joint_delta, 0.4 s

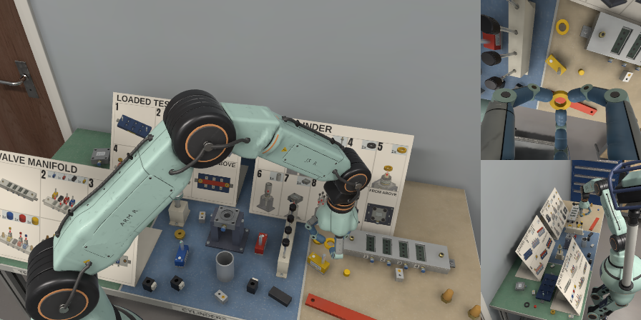R joints 56 38 85 7 53 44, 309 -475 131, 0 0 -100, -25 -97 0, 26, tips 0 -22 132, 18 10 132, -18 11 132. Torso joints 283. Base. Camera -355 -417 979, 72 18 -67, 25 -97 0

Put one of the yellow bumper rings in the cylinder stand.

R425391634498472574485t500504498i496498497m505495497 B500500500
